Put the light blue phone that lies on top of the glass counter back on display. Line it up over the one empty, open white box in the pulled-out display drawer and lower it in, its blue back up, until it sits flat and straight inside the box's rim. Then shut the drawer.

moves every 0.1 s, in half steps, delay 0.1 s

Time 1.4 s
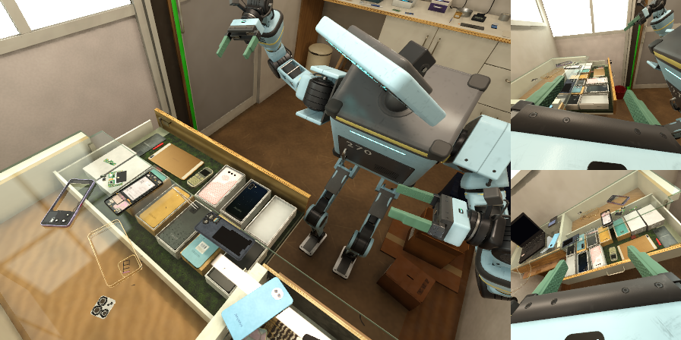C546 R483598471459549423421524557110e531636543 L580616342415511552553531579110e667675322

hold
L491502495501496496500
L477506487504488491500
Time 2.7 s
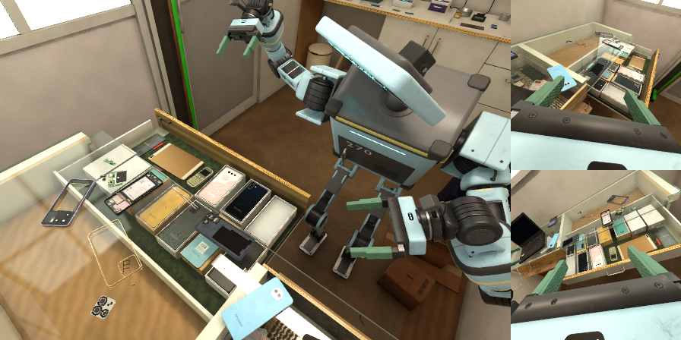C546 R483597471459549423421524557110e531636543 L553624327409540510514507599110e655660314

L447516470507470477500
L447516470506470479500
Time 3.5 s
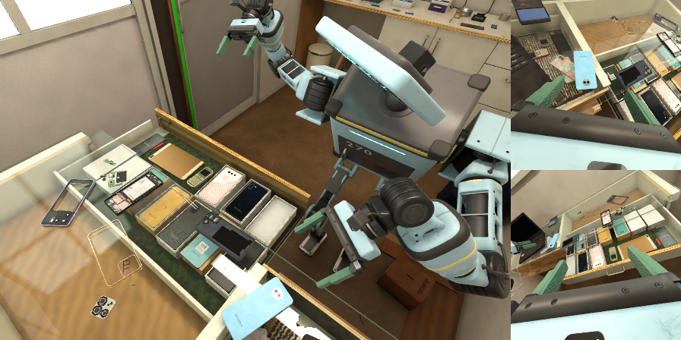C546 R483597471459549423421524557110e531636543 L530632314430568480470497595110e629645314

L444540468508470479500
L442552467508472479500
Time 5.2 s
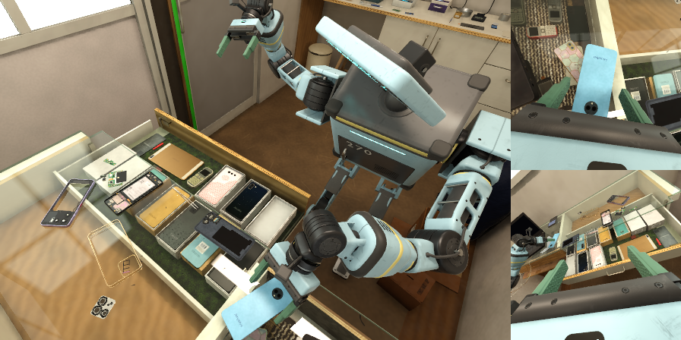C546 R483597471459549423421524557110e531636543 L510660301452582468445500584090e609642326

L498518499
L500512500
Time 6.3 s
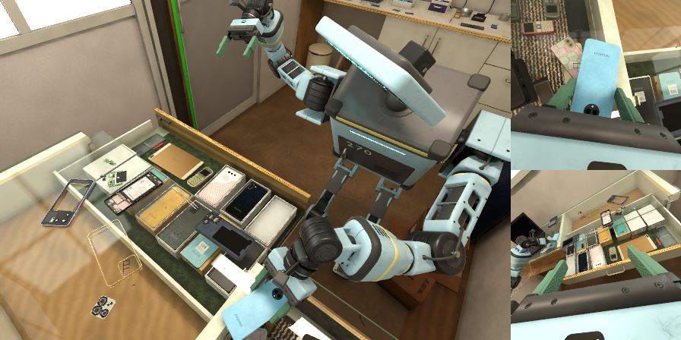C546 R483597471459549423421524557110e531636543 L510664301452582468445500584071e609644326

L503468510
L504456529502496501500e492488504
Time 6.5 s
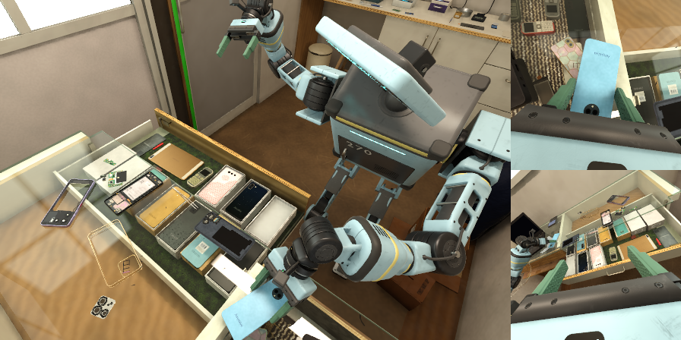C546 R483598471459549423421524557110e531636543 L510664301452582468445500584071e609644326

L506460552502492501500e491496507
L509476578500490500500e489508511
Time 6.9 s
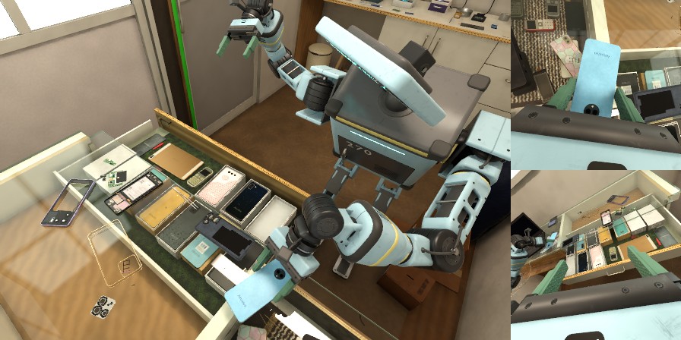C546 R483598471459549423421524557110e531637543 L511656312453582467441499581071e607643327

L517504609500484500500e488474504
L517506609501484498500e483462506
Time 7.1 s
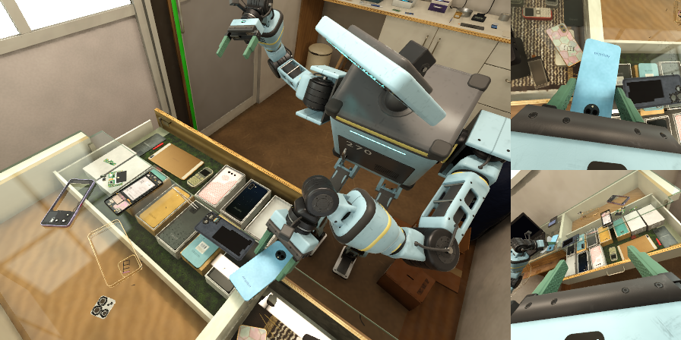C546 R483597471459549423421524557110e531636543 L513656323455582464436499577071e606643328

L517506607501482498500e476450512
L517506607501482498500e471442519
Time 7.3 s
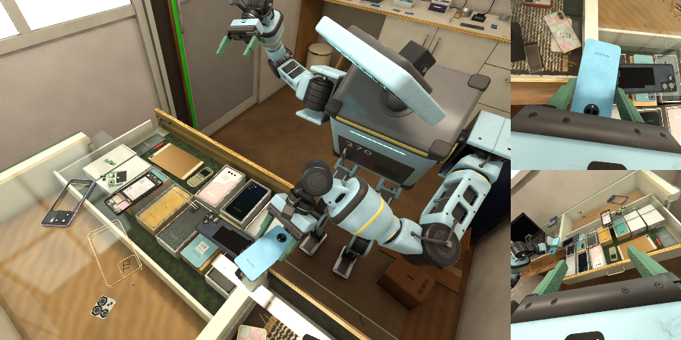C546 R483598471459549423421524557110e531637543 L515657335458582461432500573071e604639329

L517506607503484499500e469440527
L516510606503484499500e465440536
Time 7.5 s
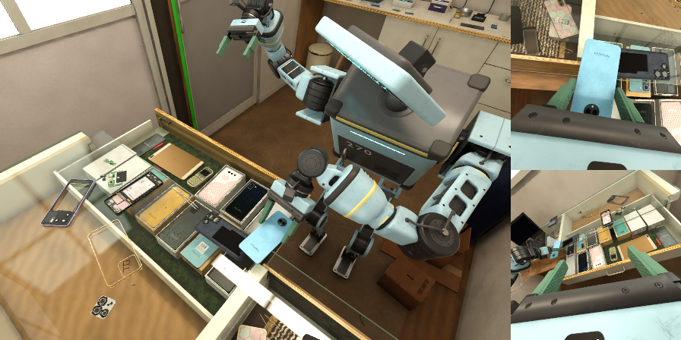C546 R483598471459549423421524557110e531636543 L516657346461582458427500568071e601633331

L516518598501484498500e462446545
L512538575501490498500e471482536
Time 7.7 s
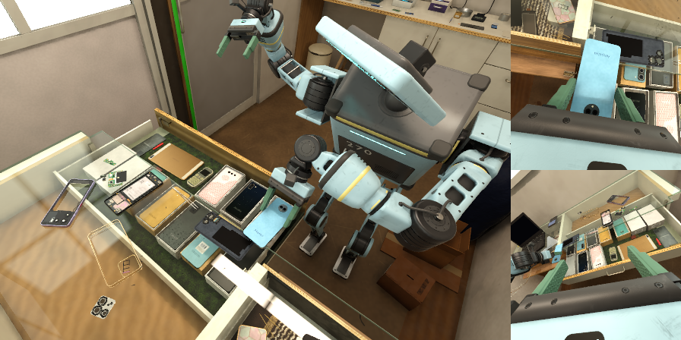C546 R483597471459549423421524557110e531636543 L518658358463582456423499563071e597627335

L508554548503496499500e483516522
L504560529
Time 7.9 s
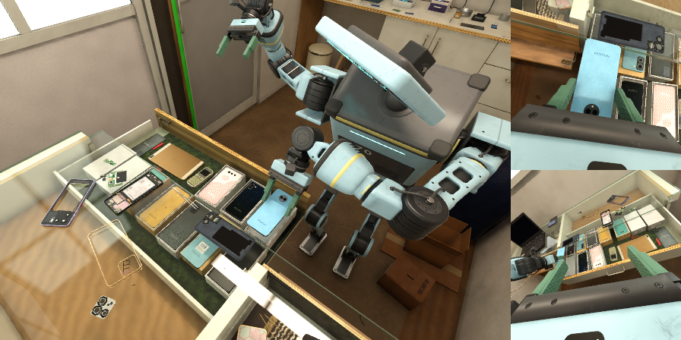C546 R483598471459549423421524557110e531636543 L519662367466582454420500560071e594624339

L503552520503500499500
L504542518
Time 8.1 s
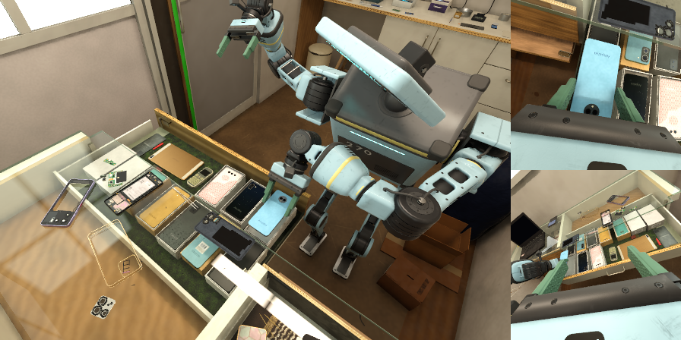C546 R483598471459549423421524557110e531637543 L519668370467583455420500559071e592627341

L503532514503500499500
L501522509
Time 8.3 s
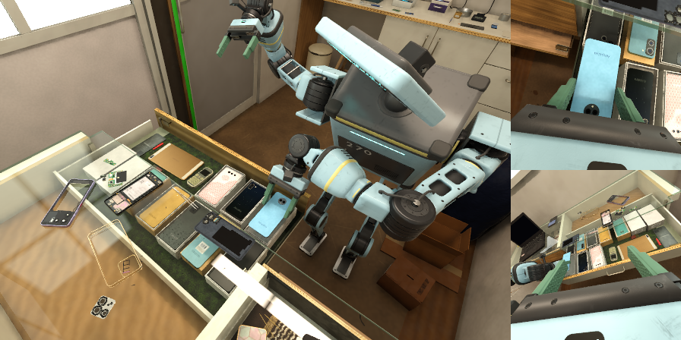C546 R483597471459549423421524557110e531637543 L520673372467583456420500559071e592630342

L500514504
L501506503
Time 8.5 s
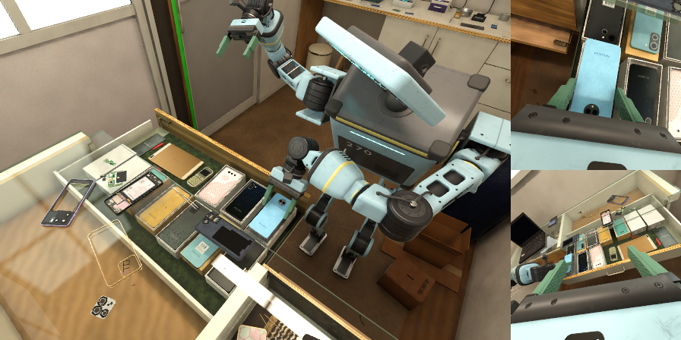C546 R483597471459549423421524557110e531637543 L520676373467584457420500559071e592632342

hold
hold
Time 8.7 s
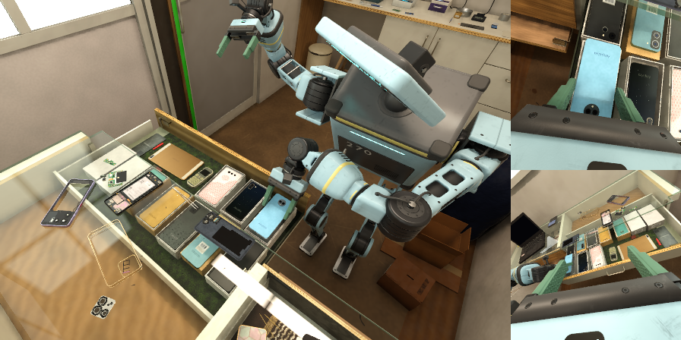C546 R483598471459549423421524557110e531637543 L520677374467584457420500559071e592632342

L500500500
L500504500
L498508499501500498500
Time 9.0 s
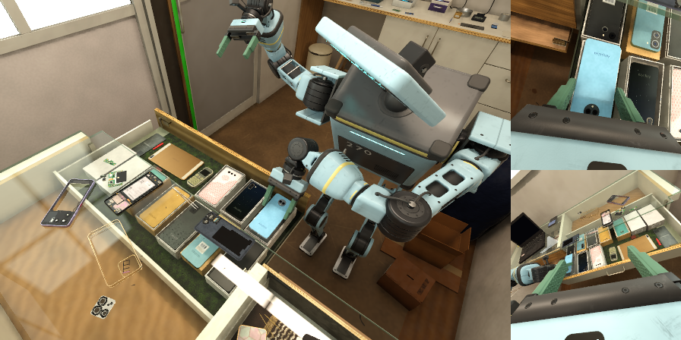C546 R483598471459549423421524557110e531637543 L520677374467584457420500559071e592632342

L498510499503500497500
L499510502503500497500
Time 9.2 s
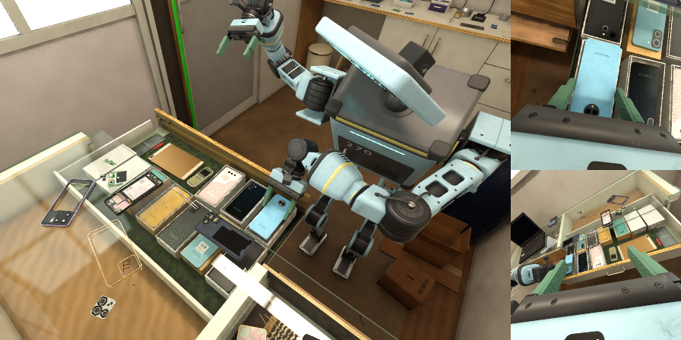C546 R483597471459549423421524557110e531637543 L520678374468584457420500559071e592633342

L499508502503500497500
L499508502506500496500
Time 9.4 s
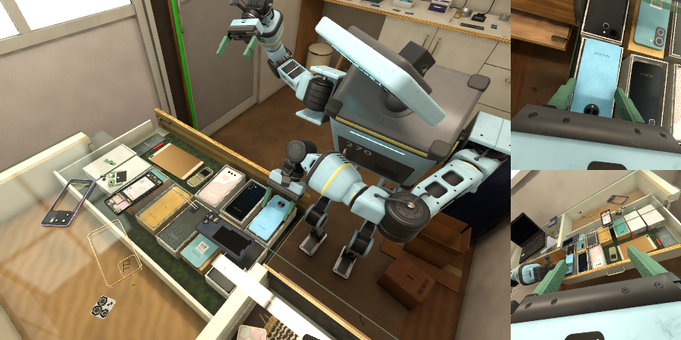C546 R483598471459549423421524557110e531637543 L520679374469585458419500559071e592634342

L500506500506500496500
L501506498506500496500
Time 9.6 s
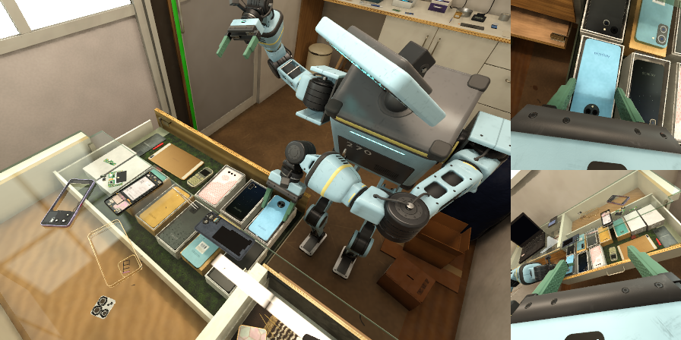C546 R483597471459549423421524557110e531637543 L520680374470587460420500559071e592634343

L500506500
L500504500
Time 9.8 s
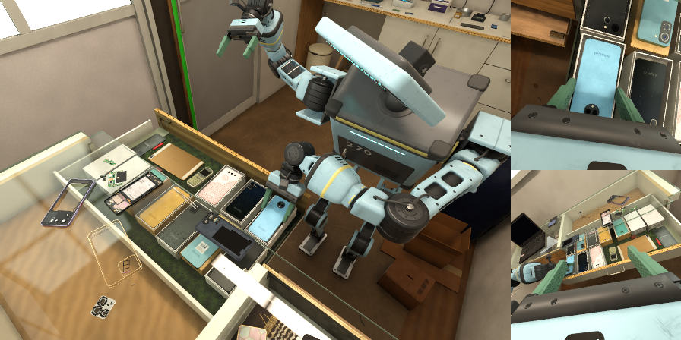C546 R483597471459549423421524557110e531637543 L520681374472588462420500559071e592635342

L500498500
hold
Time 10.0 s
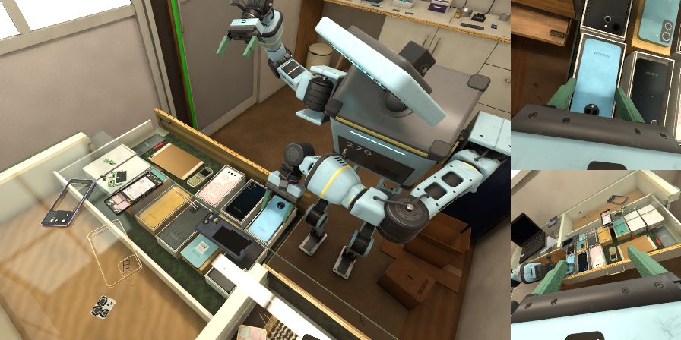C546 R483597471459549423421524557110e531637543 L520681374472588462419500559071e592635343

hold
hold
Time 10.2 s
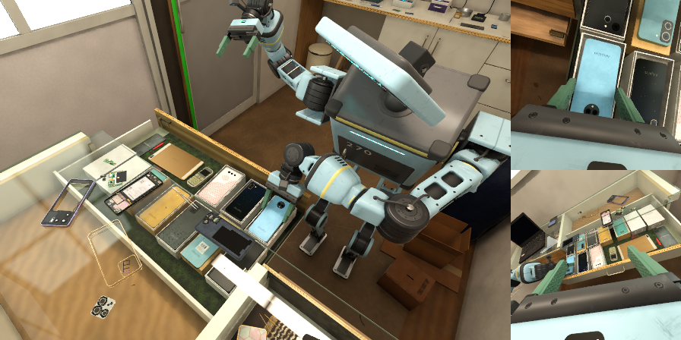C546 R483598471459549423421524557110e531637543 L520681374472588462420500559071e592635342

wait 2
L500498500
L500496500
hold
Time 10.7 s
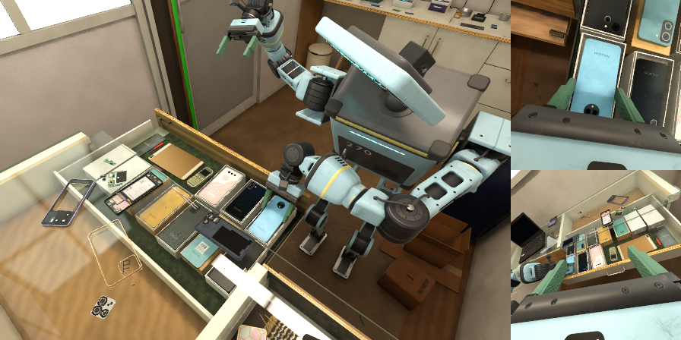C546 R483598471459549423421524557110e531637543 L520681374472588462420500559071e592635342

hold
hold
L500500500500500500514
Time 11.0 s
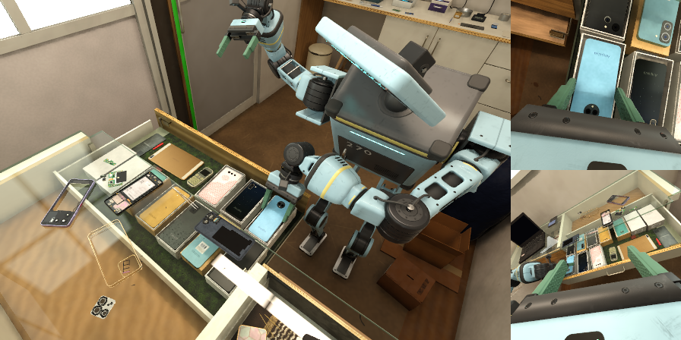C546 R483598471459549423421524557110e531637543 L520681374472588462420500559071e592635342

L500500500500500500513
hold
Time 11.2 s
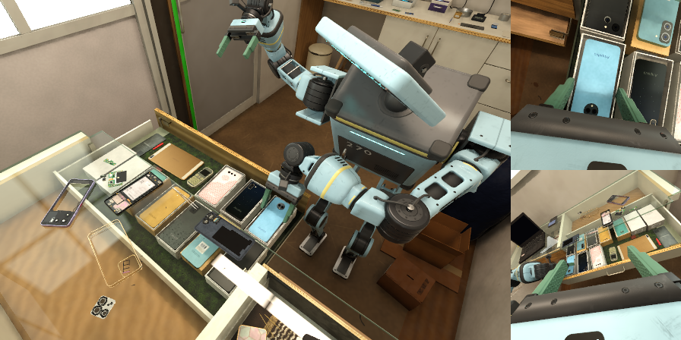C546 R483597471459549423421524557110e531637543 L520681374472588462420500559084e592635342

hold
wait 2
R500526494506496500460 L500488500
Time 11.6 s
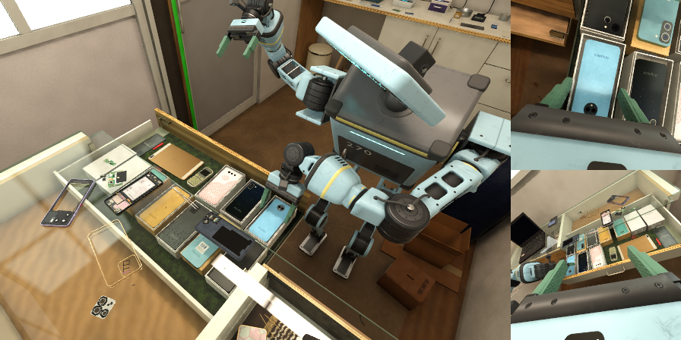C546 R483597471459549423421524557110e531637543 L520681374472588462420500559084e592635342

R500554489513492500460 L503472499
R497576484517490500460 L509462493
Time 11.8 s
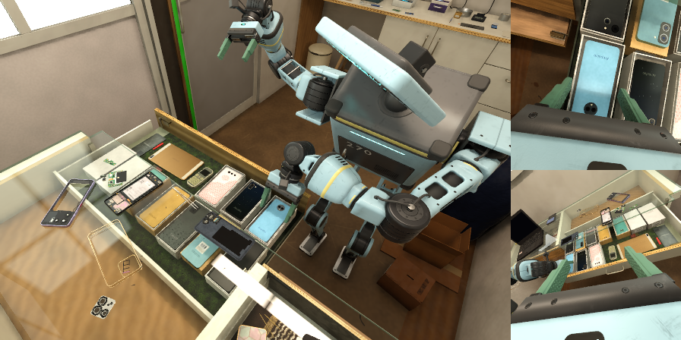C546 R483601470460552424420522556093e531637543 L520679374472588463420500559084e592634342

R499590480522488500460e518522503 L519458484497500501500
R500598478524486498460e515520501 L535458470494500504500e523456466
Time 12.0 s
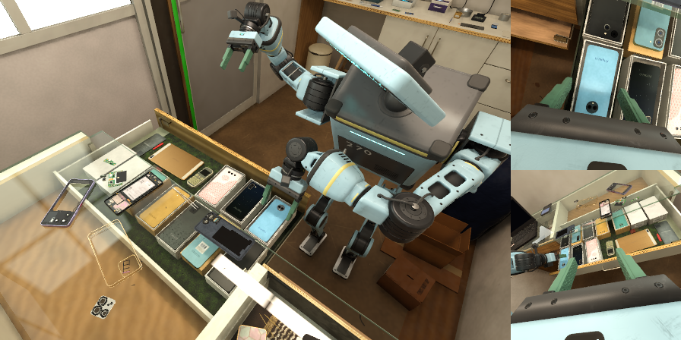C546 R482610468463557426418518554064e533639543 L521674372472588462420500559084e592632341

R500598478524486498460e515516501 L546458462494500504526e534446455
R500598478524486498468e512510502 L552456460494500504500e540450455
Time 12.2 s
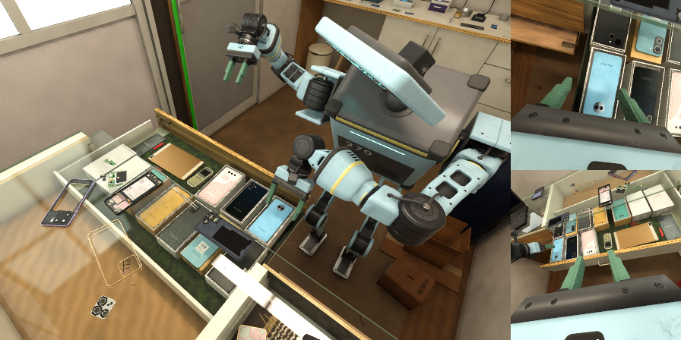C546 R482621466468563430415513551036e535642544 L525670369470587460420500560084e595628338

R499598480524486498500e510506502 L551458461492498504500e541446460
R498598482523486500500e510504502 L544462463492498504500e539452465
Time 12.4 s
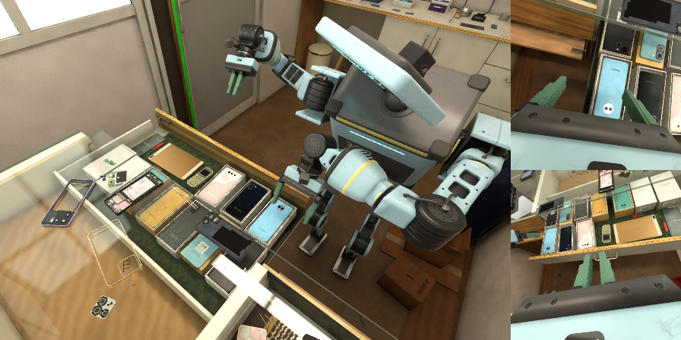C546 R482632463471569434412509547011e536643544 L531665365469585458420500560109e599622332

R497598484521488501500e510502502 L537468469494500504500e537472471
R497598484517490500500e512502502 L528476476e526484478
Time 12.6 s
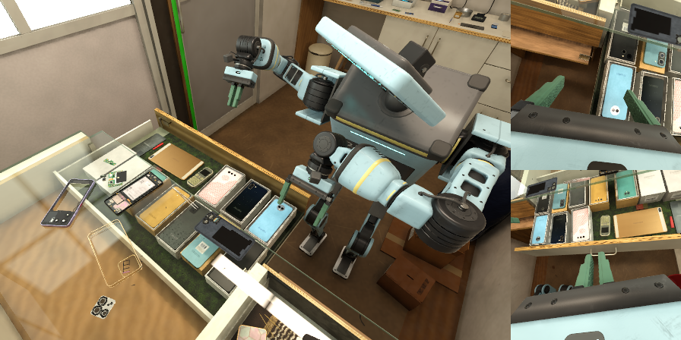C546 R482642461475574438410505543011e538644544 L536661361467583455419500559110e604617329

R499598487515492499500e510502502 L519482484497500501500
R497598490511494500500e515508501 L509490493
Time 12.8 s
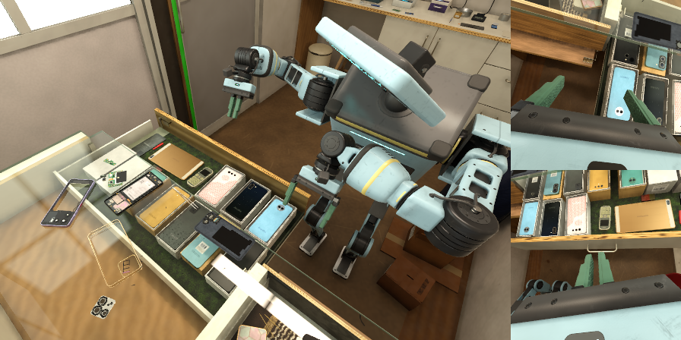C546 R482653459477578442408503540011e539644544 L539658359466583455419500559110e607615326

R496598492506494500500e515514499
R496598494504496501500e519516501
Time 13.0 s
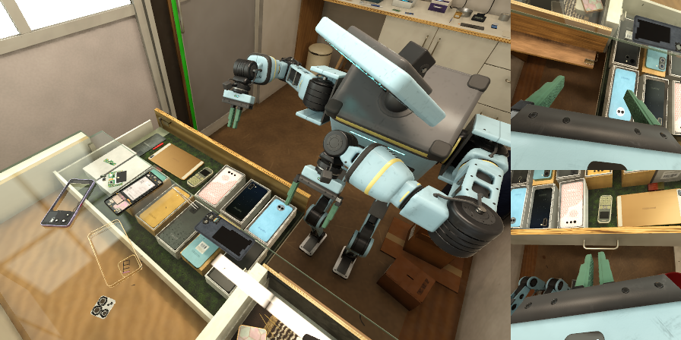C546 R482664458478580444407501538011e540645544 L539657358466582454420500559110e608614325

R498596495501498503500e520518499
R499584497499500504500e521506501
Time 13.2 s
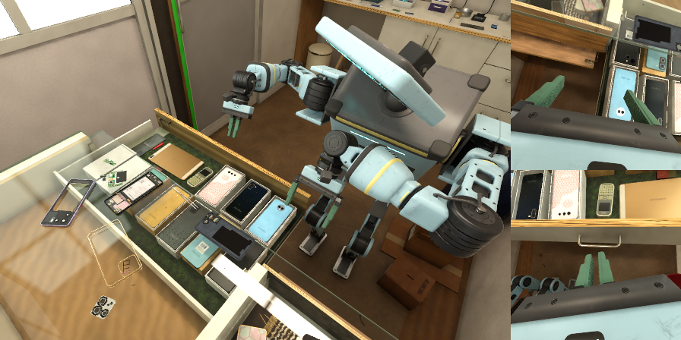C546 R481675457479580444407501536011e542646544 L539658358466582454420500559110e608614325

R498570499e511480506
R498554499e499466508
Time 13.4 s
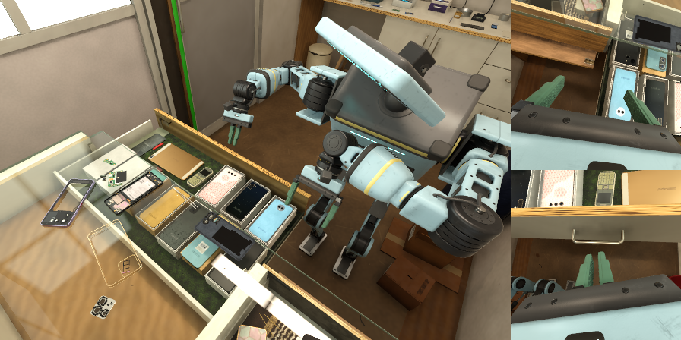C546 R481683456478579443407500536011e544647545 L539658358466582454420500559110e608614325

R498538499497500501500e494468504
R498518499e497480503
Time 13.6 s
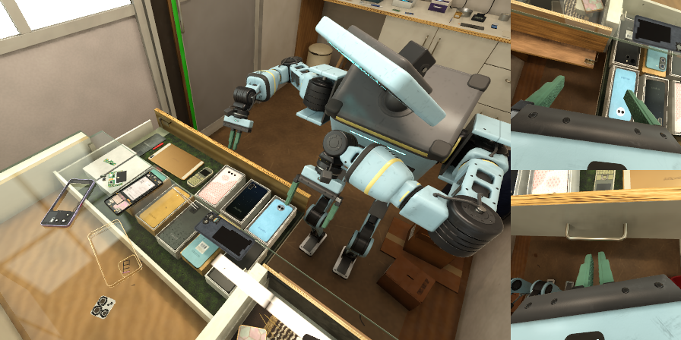C546 R481689456478579443407500536011e544644545 L539658358466582454419500559110e608614325

hold
R500500500
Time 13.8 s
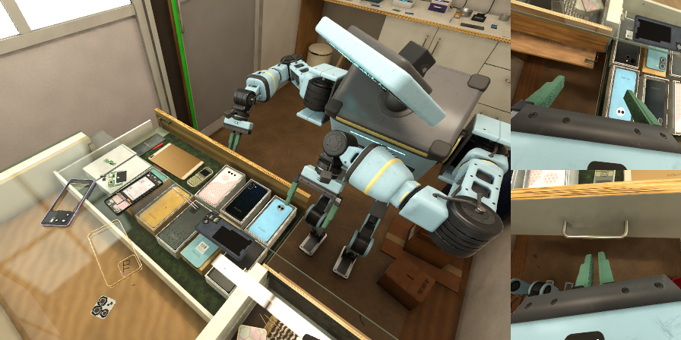C546 R481690456477579442407500536011e544641546 L539658358466582454420500559110e608614325

hold
hold
R493500491
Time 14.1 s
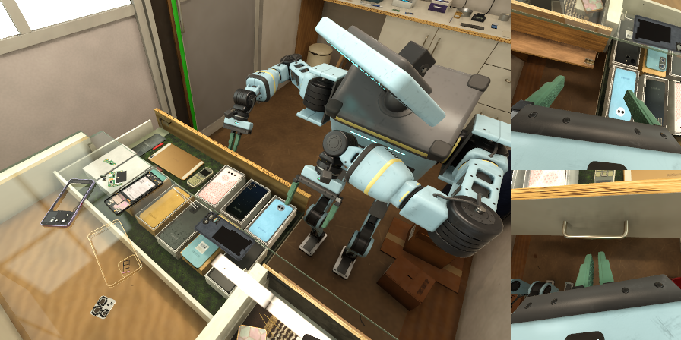C546 R481690456477579442407500536011e544641546 L539658358466582454420500559110e608614325

R487500482
R482500478
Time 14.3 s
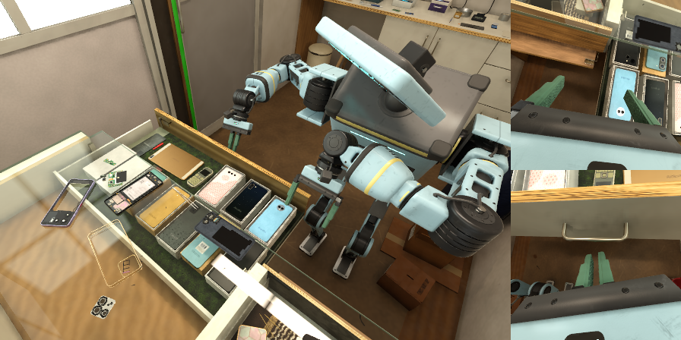C546 R480690455477579442407500537011e543641546 L539658358466582454420500559110e608614325

R482498480
R484498481500502500500
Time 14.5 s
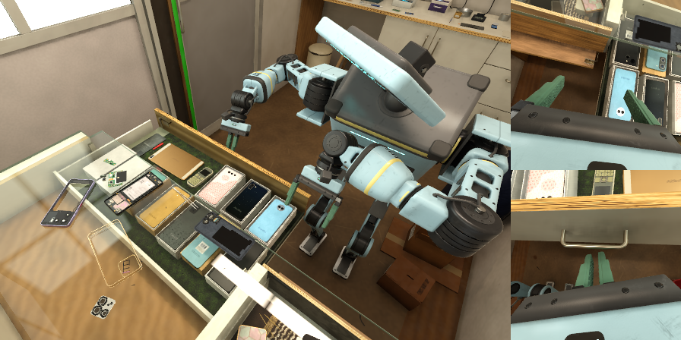C546 R478690452478579442407500536011e539641545 L539658358466582454420500559110e608614325

R482500478e469504491
R478502473500502500500e463510486
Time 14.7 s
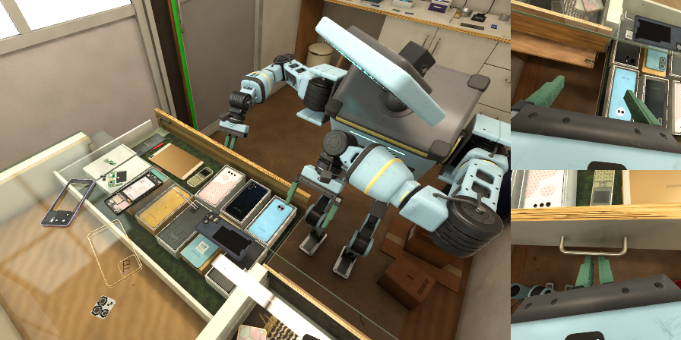C546 R476690450477579443407500537011e536641544 L539658358466582454420500559110e608614325

R469500463499504502500
R463500452497508503500
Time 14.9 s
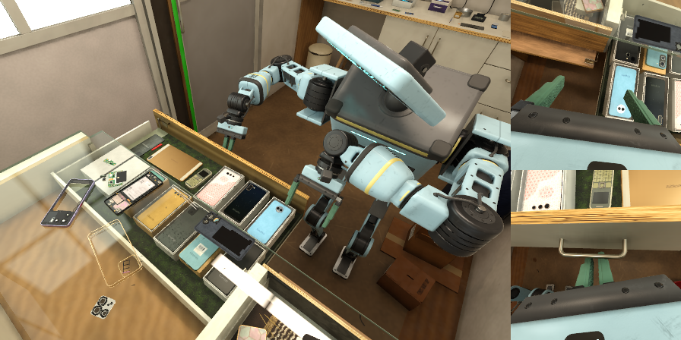C546 R474690448477579443408500538010e532642543 L539658358466582454420500559110e608614325

R457502445497508503500
R454502440497508503500e430502465
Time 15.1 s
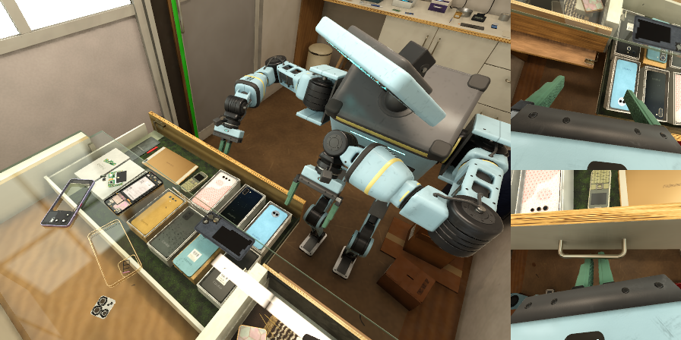C546 R470690443474578443409500541011e526642540 L539658358466582454419500559110e608614325

R452500435496510505500
R450500434496512505500
